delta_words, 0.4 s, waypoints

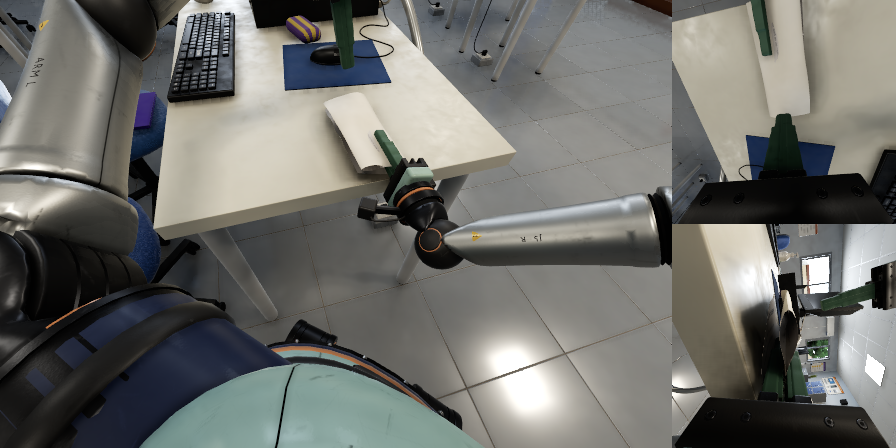R 79 321 402, -27 0 96, 21 -97 6, 2. L 19 226 492, 15 99 7, -96 16 -24, 0. Camera 1083, 0 83 56, 100 0 0

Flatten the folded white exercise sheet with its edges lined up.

R right 0 tipaway 0 open 2 L right 44 down 21 away 15 tipnear 3 ccw 1 tipleft 9 open 1
